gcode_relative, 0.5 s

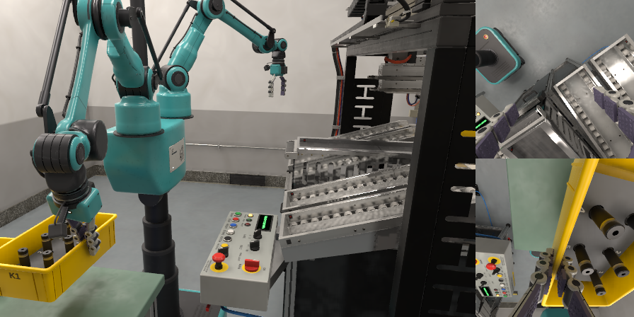R 141 -685 1011, -12 38 -92, -99 2 13, 6. L 457 574 1222, 0 0 -100, 42 91 0, 116. Camera 573 -1308 1404, -16 95 -27, 99 17 1

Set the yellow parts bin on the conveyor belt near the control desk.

T1 G91 G1 X70.5 Y60.2 Z20.8 A-0.3 B0.2 C-6.3 S0.0
T2 G91 G1 X0.3 Y0.3 Z-0.2
